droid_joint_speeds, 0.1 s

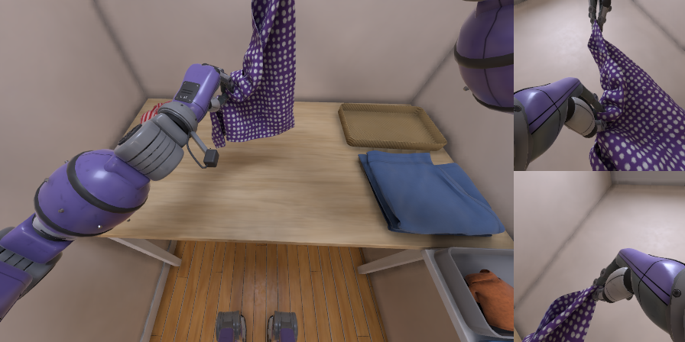R joints 93 45 -40 124 41 -50 41, 549 -52 1291, 67 47 -57, 47 33 82, 0, tips 13 40 125, 24 49 125, 7 52 126, -10 43 56. L joints 53 42 -41 133 -11 -48 57, 539 70 1083, 77 -28 -58, -54 20 -82, 0, tips 14 -40 123, 24 -52 124, 6 -51 124, -10 -43 56. Torso joints 443. Base. Head 0 54. Camera 154 0 1316, 58 0 -81, 0 -100 0

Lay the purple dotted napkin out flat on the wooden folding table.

[0.00, 0.00, 0.00, 0.00, 0.00, 0.00, 0.00, 1.00, 0.000, 0.000, 0.000, 0.000, 0.000, 0.000, 0.000, 0.000, 0.000, 0.000, 0.000, 0.000, -0.04, 0.04, 0.03, 0.04, 0.00, 0.01, 0.01, 0.99, 0.001, 0.029, 0.013, 0.000, -0.032, 0.014, 0.006, -0.031, 0.010, 0.000, 0.000, 0.000, 0.000, 0.000, 0.000, 0.00, 0.00, 0.00]
